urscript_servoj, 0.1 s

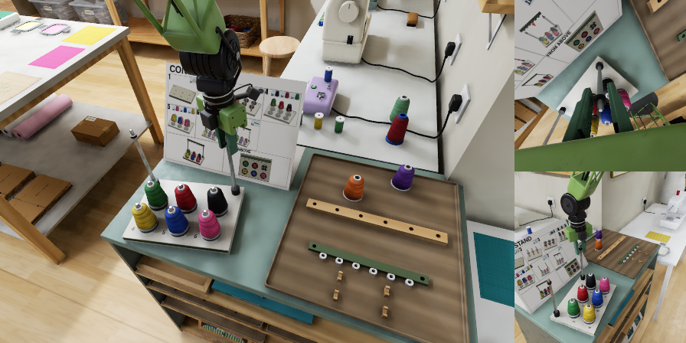R joints -8 48 101 -2 31 26, 874 114 185, 0 -2 -100, -27 -96 2, 25. Torso joints 855. Camera 449 -235 683, 58 37 -73, 49 -87 -6
servoj([-0.1434, 0.8460, 1.7590, -0.0307, 0.5396, 0.4458])
rq_move(195)
set_torso([0.855])

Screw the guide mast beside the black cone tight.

servoj([-0.1437, 0.8448, 1.7627, -0.0325, 0.5321, 0.1770])
